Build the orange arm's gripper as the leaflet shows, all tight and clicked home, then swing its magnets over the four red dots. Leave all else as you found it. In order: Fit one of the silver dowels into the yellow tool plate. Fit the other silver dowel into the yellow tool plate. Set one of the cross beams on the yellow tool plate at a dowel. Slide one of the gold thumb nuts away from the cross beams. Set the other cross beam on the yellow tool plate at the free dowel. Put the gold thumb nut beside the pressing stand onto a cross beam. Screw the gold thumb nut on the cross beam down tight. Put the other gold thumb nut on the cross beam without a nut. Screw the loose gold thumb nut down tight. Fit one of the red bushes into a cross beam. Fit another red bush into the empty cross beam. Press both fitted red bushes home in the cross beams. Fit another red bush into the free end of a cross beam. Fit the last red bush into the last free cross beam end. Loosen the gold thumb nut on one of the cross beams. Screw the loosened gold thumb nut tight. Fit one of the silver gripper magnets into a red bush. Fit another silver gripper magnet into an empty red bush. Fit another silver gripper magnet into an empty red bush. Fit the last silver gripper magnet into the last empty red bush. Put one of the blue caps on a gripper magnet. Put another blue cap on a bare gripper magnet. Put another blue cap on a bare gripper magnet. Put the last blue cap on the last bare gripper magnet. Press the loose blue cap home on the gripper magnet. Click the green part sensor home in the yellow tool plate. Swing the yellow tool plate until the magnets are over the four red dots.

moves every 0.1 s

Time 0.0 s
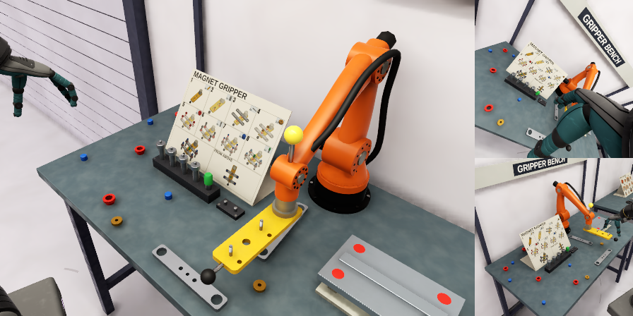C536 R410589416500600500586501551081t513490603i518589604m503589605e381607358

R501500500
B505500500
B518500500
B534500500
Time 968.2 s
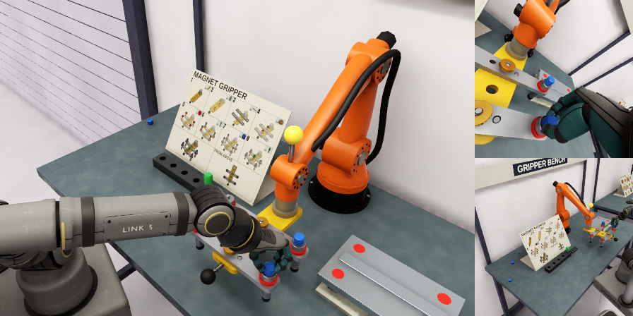C536 R520647367503600497596498529012t513526604i518551605m503551605e421590334

Rt500518494
Rt500512496i499495498m500491496
Ri499496499
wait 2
R500501500t500506498i500497499m501496498
Rt500500501i500500499m501500500
Rt500499500i500501500m500501500
Rt500499500i500502500m500501500
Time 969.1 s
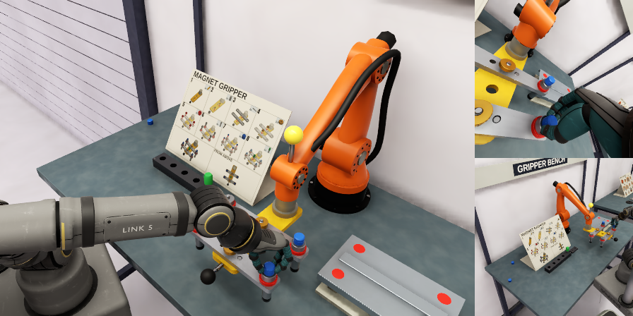C536 R520647367503600497596498529016t513524605i518553605m503553605e421590334

Rt500498499i500502500m500502500
Rt500497500i500503500m500503500
Rt500491500i500509500m500511499
Rt500491500i500510500m500514499
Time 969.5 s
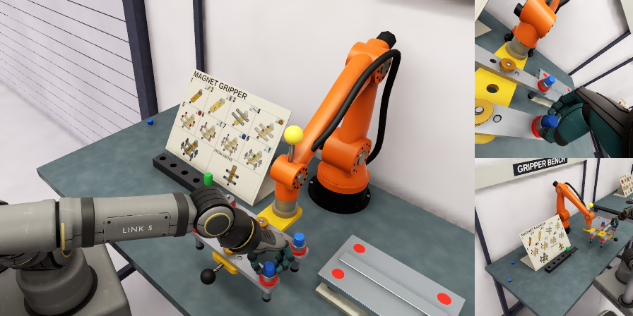C536 R520647367503600497596498529027t513519604i518558605m503559605e421590334

Rt500493500i500508501m500510500
Rm500503500
hold
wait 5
R501497501
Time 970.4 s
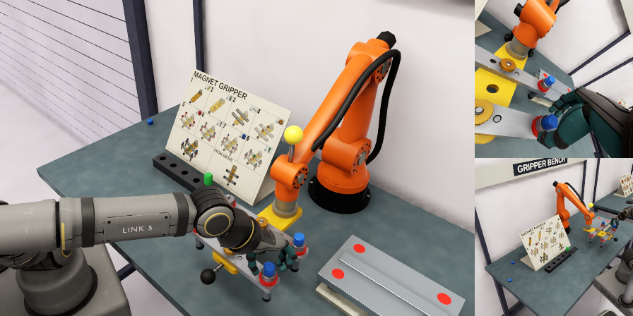C536 R520647367503600497596498529038t513514604i518564606m503565605e421590334

R501493501
R500487501
R499484501
R498481502
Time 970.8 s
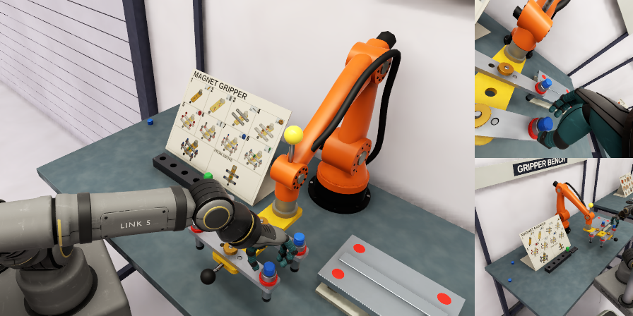C536 R520644367503600497596498529038t513514604i518564606m503565605e421589334

R497481504
R494484508
R491487511
R490491513
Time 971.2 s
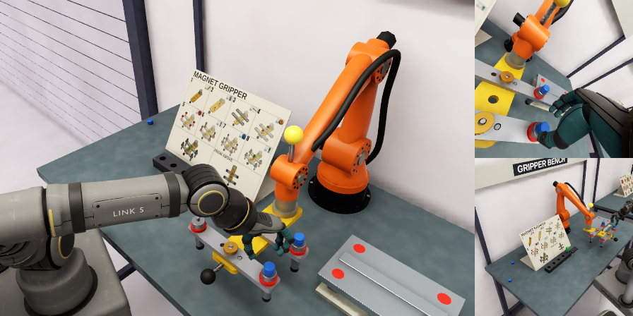C536 R518638370503600497596498529038t513514604i518564606m503565605e419588335

R491493512
R494494510
R496495507
hold
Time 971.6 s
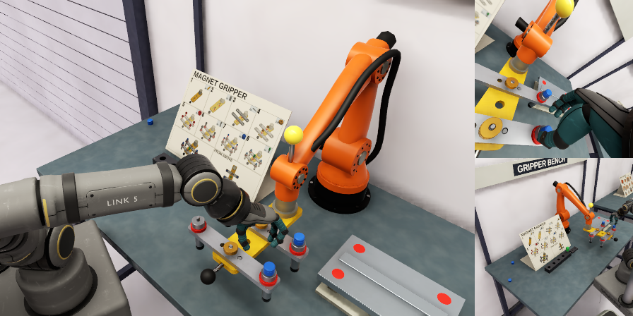C536 R515636373503600497596498529038t513514604i518564606m503565605e416587337

hold
hold
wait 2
B498503500
B491512500
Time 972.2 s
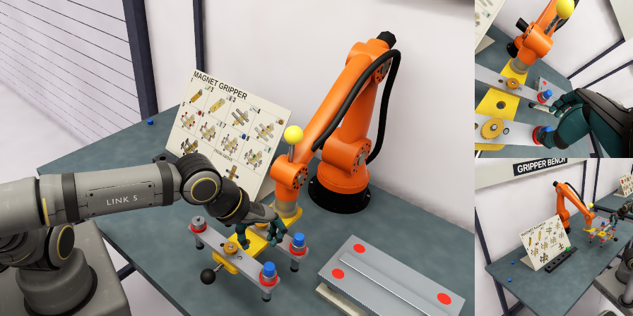C536 R515636373503600497596498529038t513514604i518564606m503565605e416587337

B481524500
B471536501
B466544501
B464547500
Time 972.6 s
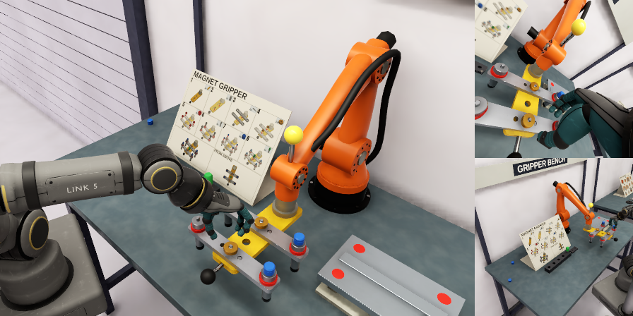C536 R497636380503600497596498529038t513514604i518564606m503565605e401587343

B465545500
B469538500
B478528501
B488515500
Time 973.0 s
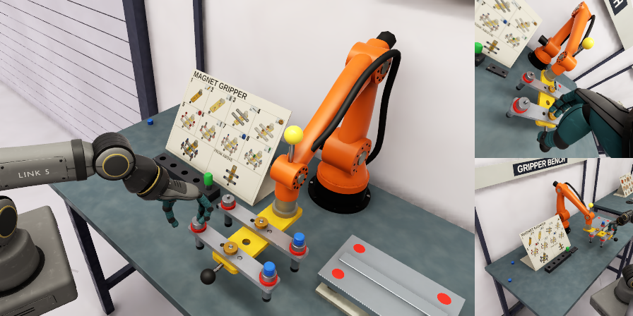C536 R479636387503600497596498529038t513514604i518564606m503565605e382587350

B496507500
B497508500
B495516500
B491525499
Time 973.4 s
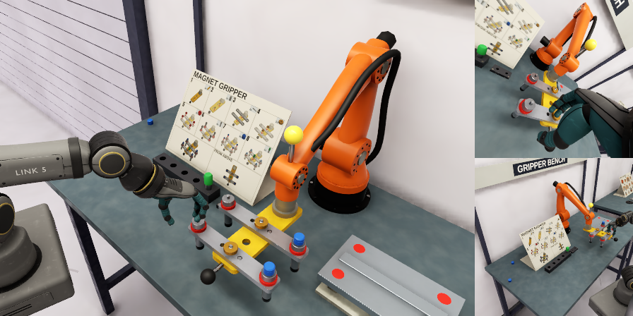C536 R476636389503600498596498529038t513514604i518564606m503565605e378587352

B488533499
B485541499
B483548499
B481554498
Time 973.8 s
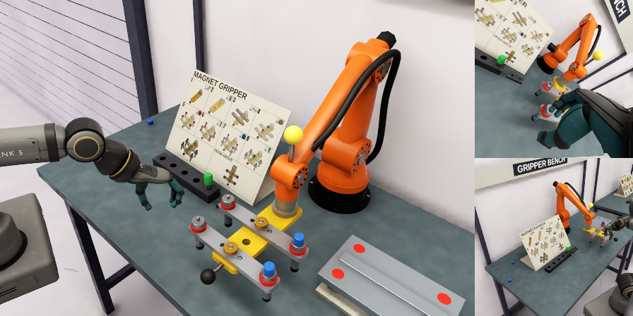C536 R464636399503600498596498529038t513514604i518564606m503565605e365587363

B479558498
B478563498
B476567498
B475570498
